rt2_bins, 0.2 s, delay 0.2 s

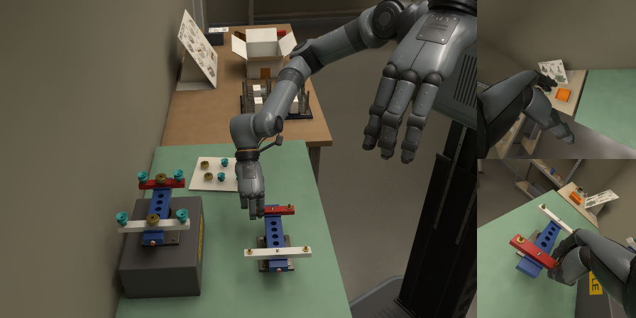R 519 -211 94, -1 1 -100, 50 86 1, 17, tips 17 28 123, 25 61 125, 6 61 124, -14 43 56. L 573 217 589, 0 0 -100, -95 -31 0, 96, tips 17 13 122, 29 -106 123, 6 -107 125, -18 -107 121. Base. Camera 982 519 875, -40 -71 -58, -85 52 -4

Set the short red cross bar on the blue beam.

0 128 128 128 128 128 128 196 128 126 128 128 130 128 128 129 128 128 128 128 128 128 128 128 128 128 0 128 128 128 128 128 128 128 128 128 128 128 128 128 128 128
